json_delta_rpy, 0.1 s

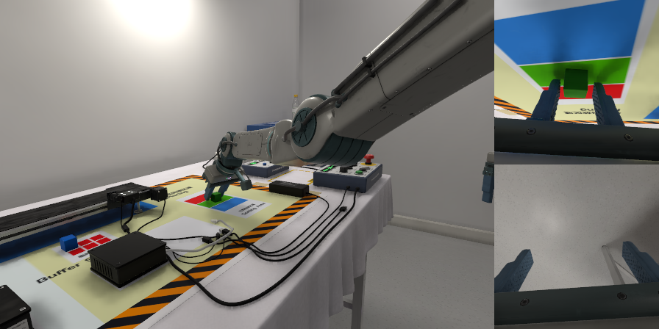R 599 -239 30, 0 0 -100, 0 100 0, 110. L 843 535 20, 54 31 -79, -49 87 0, 39. Camera -12 560 289, 97 -15 -20, -16 -99 -3

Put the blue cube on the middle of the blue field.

{"left": {"position": {"x": -3.2, "y": -1.1, "z": 6.4}}}
